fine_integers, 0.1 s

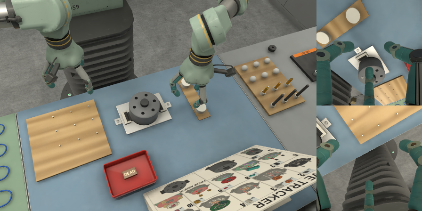R 374 -115 149, 0 0 -100, -88 -48 0, 116, tips 0 -66 147, 57 33 147, -57 33 147. L 548 200 141, 9 0 -100, 100 -2 9, 62, tips 0 39 147, 34 -19 146, -33 -19 146. Base. Camera 845 -93 721, -44 27 -86, 40 91 8
37390,-11502,14929,27045,-15981,56,11588,0,-6624,14661,5670,3296,14675,-5725,3281,14682,54798,19965,14105,22028,21489,936,6161,0,3877,14692,3398,-1929,14615,-3348,-1915,14634,0,0,0

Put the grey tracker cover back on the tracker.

37383,-11480,14925,27036,-15974,68,11630,0,-6697,14660,5719,3249,14666,-5783,3333,14662,52074,25080,14707,22369,21816,246,6203,0,3900,14696,3406,-1934,14609,-3337,-1906,14626,11,-7,-1
